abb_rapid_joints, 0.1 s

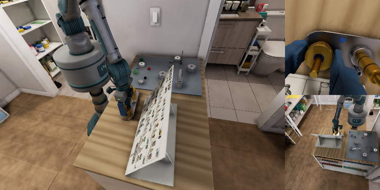R joints 37 48 107 1 25 -35, 449 -315 46, 0 1 -100, 5 100 1, 43. Torso joints 305. Base. Camera 694 -761 615, -23 68 -70, 97 25 -8
MoveAbsJ [37.1,48.5,106.9,0.7,24.8,-35.1], vmax, fine, tool0;
g_MoveTo 43.3;
Set_torso [305.0];
Set_base [0.0,0.0,0.0];

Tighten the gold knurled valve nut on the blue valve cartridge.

MoveAbsJ [36.8,48.7,106.1,0.8,25.4,-25.4], vmax, fine, tool0;
g_MoveTo 33.6;
